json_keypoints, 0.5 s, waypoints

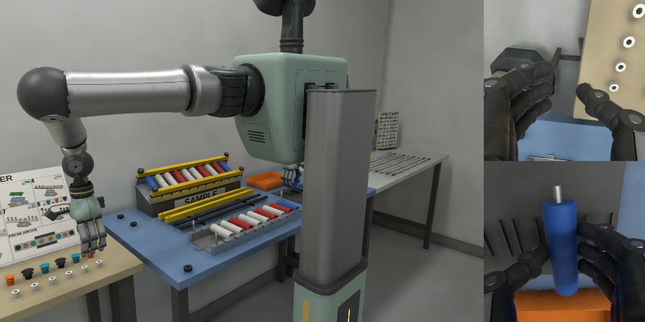R 478 -581 61, 0 -6 -100, 5 100 -6, 27, tips 0 -24 145, 23 20 147, 0 20 146, -23 20 147. L 367 471 130, -6 0 -100, 100 0 -6, 24, tips 0 22 145, 23 -20 147, 0 -20 147, -23 -20 147. Base. Camera -538 745 579, 71 -67 -23, -69 -73 0
{"right": {"points": [478.4, -574.6, 181.1, 477.0, -604.5, 62.6, 479.4, -558.1, 60.0], "thumb": [0.0, -23.9, 144.5], "index": [23.0, 20.2, 147.0], "middle": [0.0, 20.4, 146.4], "ring": [-23.0, 20.3, 146.9]}, "left": {"points": [374.1, 471.3, 249.7, 388.6, 470.8, 128.5, 344.8, 470.7, 131.3], "thumb": [0.0, 21.6, 144.7], "index": [23.0, -20.0, 146.5], "middle": [0.0, -20.0, 146.5], "ring": [-23.0, -20.0, 146.5]}, "base": [0.0, 0.0, 0.000]}

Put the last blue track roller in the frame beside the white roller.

{"right": {"points": [457.9, -472.7, 243.2, 456.6, -498.3, 124.9, 458.0, -466.9, 122.3], "thumb": [0.0, -11.4, 140.7], "index": [23.0, 13.6, 145.0], "middle": [0.0, 14.4, 144.4], "ring": [-23.0, 13.3, 144.9]}, "left": {"points": [373.5, 471.6, 249.8, 388.3, 471.0, 128.7, 343.9, 470.9, 131.4], "thumb": [0.0, 22.0, 144.8], "index": [23.0, -20.3, 146.6], "middle": [0.0, -20.3, 146.6], "ring": [-23.0, -20.3, 146.6]}, "base": [0.0, -0.1, 0.000]}
